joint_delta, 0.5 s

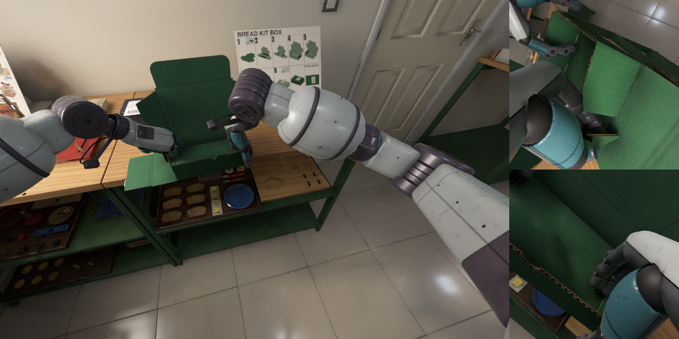R joints 91 37 -58 115 46 -97 49, 703 -88 886, -14 -12 -98, 97 18 -16, 69, tips 21 13 153, 30 103 155, 6 103 155. L joints 100 54 -72 106 85 -49 -58, 776 155 884, 53 1 -85, 7 100 5, 0, tips 14 -49 152, 30 -63 152, 7 -69 154. Torso joints 370. Base. Camera 230 -18 1320, 67 -16 -73, -23 -97 0

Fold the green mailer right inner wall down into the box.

R532465508421581441465514t500493500i500507500m497512500 L495494494488500499495500t510475491i499512495m500510496 B500500500
